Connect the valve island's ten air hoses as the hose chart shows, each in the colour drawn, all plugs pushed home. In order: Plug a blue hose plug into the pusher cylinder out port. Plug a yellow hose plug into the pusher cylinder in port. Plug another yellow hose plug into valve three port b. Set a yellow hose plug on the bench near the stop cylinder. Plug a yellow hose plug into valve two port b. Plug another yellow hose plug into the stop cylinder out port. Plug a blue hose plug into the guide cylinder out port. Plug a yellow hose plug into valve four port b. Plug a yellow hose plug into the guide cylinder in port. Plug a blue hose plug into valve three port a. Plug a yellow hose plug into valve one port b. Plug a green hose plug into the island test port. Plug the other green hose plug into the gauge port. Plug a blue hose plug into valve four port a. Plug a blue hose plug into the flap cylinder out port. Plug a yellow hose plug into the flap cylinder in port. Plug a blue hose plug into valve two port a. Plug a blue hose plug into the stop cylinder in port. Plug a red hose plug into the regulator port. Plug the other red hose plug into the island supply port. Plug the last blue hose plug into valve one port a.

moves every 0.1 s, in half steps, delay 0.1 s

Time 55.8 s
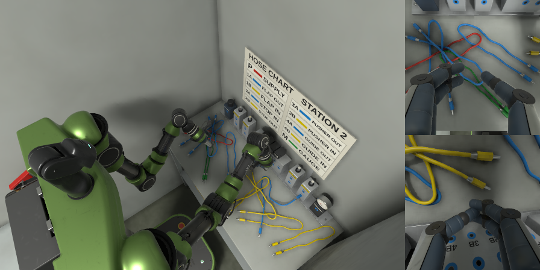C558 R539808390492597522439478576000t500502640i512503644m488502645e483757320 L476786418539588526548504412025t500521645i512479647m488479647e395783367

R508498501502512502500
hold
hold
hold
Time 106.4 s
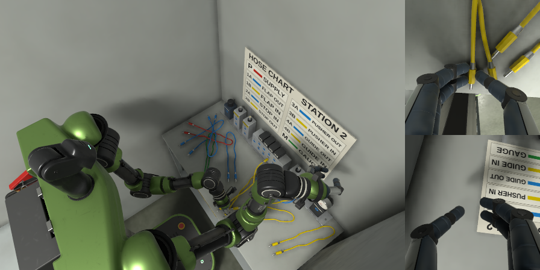C558 R575699327569557545435521573024t500479645i512520647m488520647e505753302 L488817340500600500553500415008t500512646i512487647m488487647e395783358

Lt500492496i500505498m500505498
Lt500486493i500508496m500508496
Li500510496m500510496
hold
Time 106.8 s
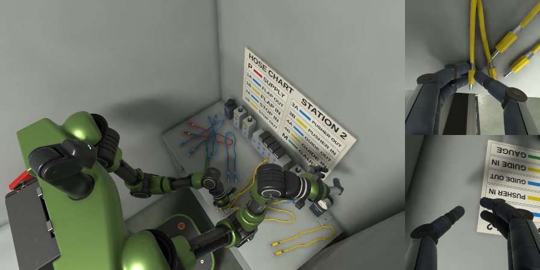C558 R575699327568557545435521573024t500479645i512520647m488520647e505753302 L488817340500600500553500415006t500510644i512487646m488487646e395783358

Lt500489496
hold
Li500510496
hold
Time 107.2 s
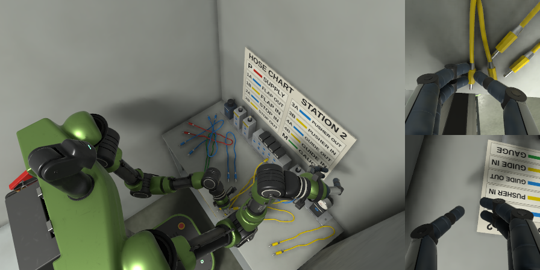C558 R575699327569557545435521573024t500479645i512520647m488520647e505753302 L488817340500600500553500415006t500510644i512487646m488487646e395783358

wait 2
L498496498
L498492498
L500488500
L500484500
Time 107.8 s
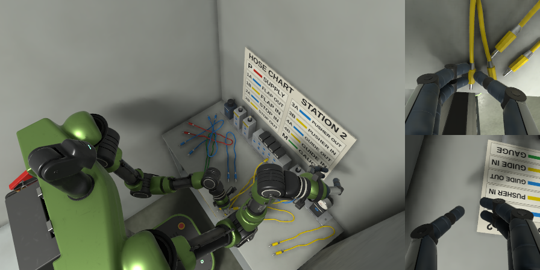C558 R575699327569557545435521573024t500479645i512520647m488520647e505753302 L488816340500600500553500415006t500510645i512487646m488487646e395783358

L498480502
L498484500
hold
hold
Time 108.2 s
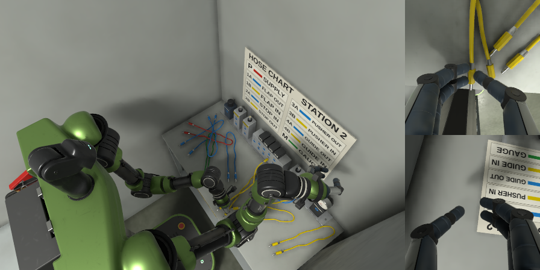C558 R575699327569557545435521573024t500479645i512520647m488520647e505753302 L488814340500600500553500415005t500510645i512487646m488487646e396783358

hold
L499486504503504496500
L499470510505508491500
L499448522510516487500
L498432532514520482500
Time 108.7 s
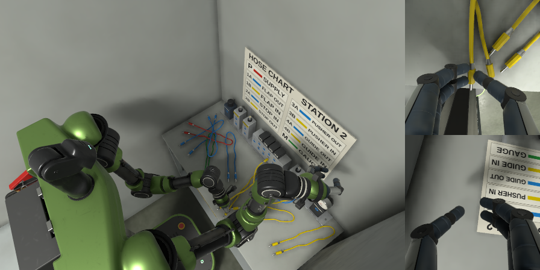C558 R575699327568557545435521573024t500479645i512520647m488520647e505753302 L489811340502600502551500414005t500510645i512487646m488487646e396783358

L497430541518524480500
L495440543520526479500t500494497i500505498m500505498
L494456547520528481500i500504499
L492468549522530481500t500503504i500499503m500499503
